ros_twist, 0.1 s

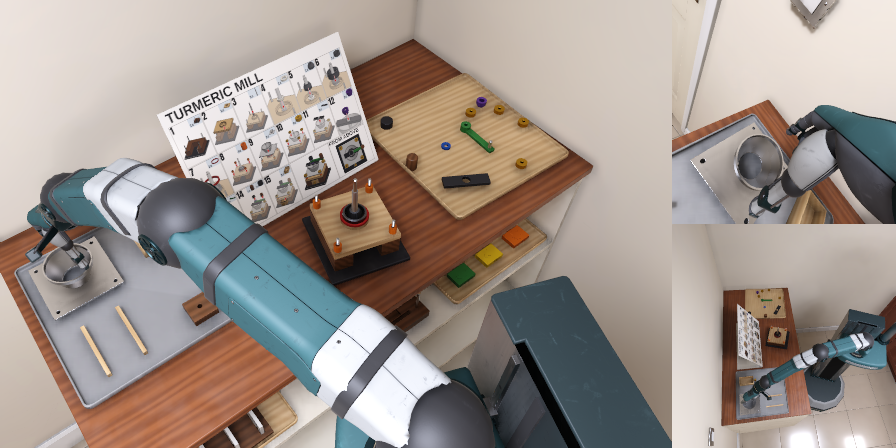R 510 -604 119, 0 0 -100, 58 -81 0, 71, tips 15 -12 123, 15 105 124, 6 44 74. Base. Camera 205 178 1029, -16 -60 -78, -96 28 -1

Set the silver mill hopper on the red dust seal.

twist: {linear: {x: 0.025, y: -0.005, z: -0.051}, angular: {x: 0.00, y: 0.00, z: 0.00}}
gripper: {position: 0.071}
thumb: {thumb_x: 0.000, thumb_y: 0.000, thumb_z: 0.000}
index: {index_x: 0.000, index_y: 0.000, index_z: 0.000}
middle: {middle_x: 0.000, middle_y: 0.000, middle_z: 0.000}
cmd_vel: {linear: {x: 0.000, y: 0.000}, angular: {z: 0.00}}
